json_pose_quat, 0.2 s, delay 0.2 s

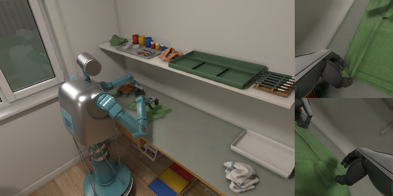R 548 -139 874, 31 3 -95, 95 8 31, 37, tips 15 21 124, 21 73 125, 4 73 125. L 631 180 822, -19 9 -98, -87 46 21, 38, tips 15 -20 124, 21 -73 125, 4 -73 125. Base. Camera -426 -1248 1875, 54 66 -52, 74 -67 -9
{"right": {"position": [0.548, -0.139, 0.874], "rotation": [0.105, 0.668, 0.728, 0.116], "gripper": 0.037, "thumb": [0.015, 0.021, 0.124], "index": [0.021, 0.073, 0.125], "middle": [0.004, 0.073, 0.125]}, "left": {"position": [0.631, 0.180, 0.822], "rotation": [0.057, 0.514, -0.851, -0.089], "gripper": 0.038, "thumb": [0.015, -0.020, 0.124], "index": [0.021, -0.073, 0.125], "middle": [0.004, -0.073, 0.125]}, "base": [0.000, 0.000, 0.000]}

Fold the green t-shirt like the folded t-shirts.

{"right": {"middle": [0.004, 0.072, 0.125]}, "left": {"position": [0.624, 0.185, 0.816], "rotation": [0.061, 0.514, -0.850, -0.095], "gripper": 0.054, "thumb": [0.015, -0.014, 0.125], "index": [0.021, -0.084, 0.125], "middle": [0.004, -0.085, 0.126]}}
